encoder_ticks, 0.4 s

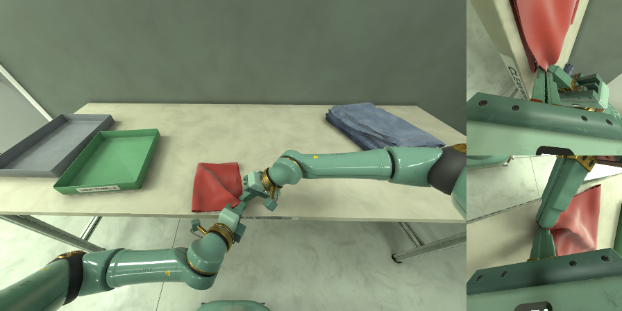R joints 90 36 -108 107 -102 43 -126, 444 -35 815, 0 57 -82, 0 82 57, 0. L joints 37 26 -83 123 -7 -78 0, 410 -30 828, 80 -46 -39, 34 -19 92, 2. Torso joints 271. Base. Head 0 46. Camera 175 -1 1307, 70 0 -72, 0 -100 0
3073,2462,821,3265,884,2535,618,0,2475,2346,1098,3451,1963,1165,2046,2,271,0,0,2048,2048,2568

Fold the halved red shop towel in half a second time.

3068,2458,820,3261,885,2532,618,0,2475,2348,1093,3440,1952,1175,2054,0,271,0,0,2048,2048,2569
